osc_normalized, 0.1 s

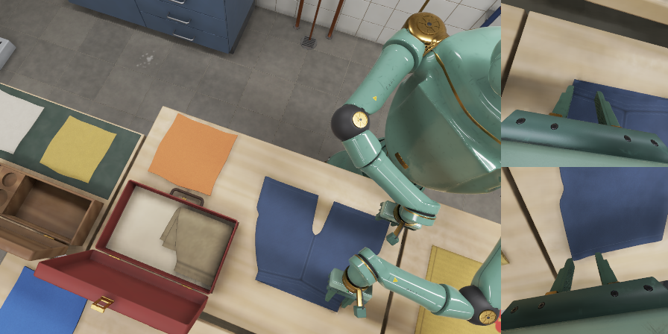R 303 135 52, 0 0 -100, 64 -77 0, 40. L 574 256 53, 38 32 -87, 64 -77 0, 40. Base. Camera 748 37 1060, -14 -25 -96, -87 49 0

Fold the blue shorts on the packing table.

[0.003, -0.004, -0.043, -0.001, 0.001, 0.007, 0.28, 0.010, 0.004, -0.037, 0.000, 0.000, 0.000, 0.28, 0.000, 0.000, 0.000]
